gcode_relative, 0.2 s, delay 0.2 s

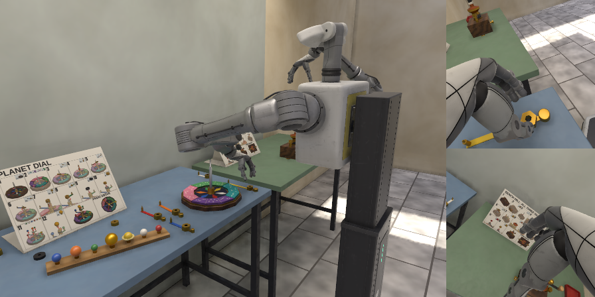R 409 -527 521, 0 0 -100, 100 0 0, 104, tips 9 -10 133, 25 112 135, 7 113 135, -11 113 131. L 471 -122 73, -35 -2 -94, -3 100 -1, 44, tips 14 -21 134, 25 -81 135, 6 -81 135, -11 -43 71. Base. Camera -341 1114 611, 60 -76 -26, -79 -62 -1

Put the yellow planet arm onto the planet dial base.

T1 G91 G1 X0.0 Y0.4 Z0.2
T2 G91 G1 X0.0 Y0.0 Z0.0 A-0.1 B0.0 C-0.1 S44.3
